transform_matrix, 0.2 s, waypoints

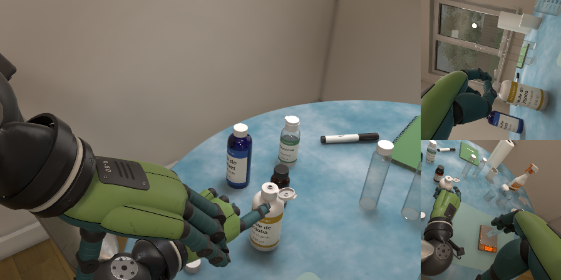R 570 0 1051, 0 0 -100, 95 31 0, 96, tips 15 -12 123, 21 106 124, 4 106 125, -13 107 122, -28 104 102. L 669 203 868, 25 77 -59, -84 -13 -52, 0, tips 33 -78 95, 29 -110 121, 5 -41 64, -10 -37 59, -22 -37 54. Camera 608 -270 1389, 6 79 -61, 100 -7 0
right matrix: -0.311 0.951 0.000 0.570 0.951 0.311 0.000 0.000 0.000 0.000 -1.000 1.051; gripper: 0.096; thumb: 0.015 -0.012 0.123; index: 0.021 0.106 0.124; middle: 0.004 0.106 0.125; ring: -0.013 0.107 0.122; little: -0.028 0.104 0.102
left matrix: 0.481 -0.841 0.247 0.669 -0.627 -0.133 0.768 0.203 -0.613 -0.524 -0.591 0.868; gripper: 0.000; thumb: 0.033 -0.078 0.095; index: 0.029 -0.110 0.121; middle: 0.005 -0.041 0.064; ring: -0.010 -0.037 0.059; little: -0.022 -0.037 0.054

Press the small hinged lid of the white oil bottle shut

right matrix: -0.311 0.950 0.000 0.570 0.950 0.311 0.001 0.000 0.000 0.000 -1.000 1.051
left matrix: 0.477 -0.843 0.250 0.713 -0.635 -0.133 0.761 0.223 -0.608 -0.522 -0.598 0.842; thumb: 0.033 -0.079 0.095; middle: 0.005 -0.040 0.064; ring: -0.010 -0.038 0.058; little: -0.021 -0.038 0.055
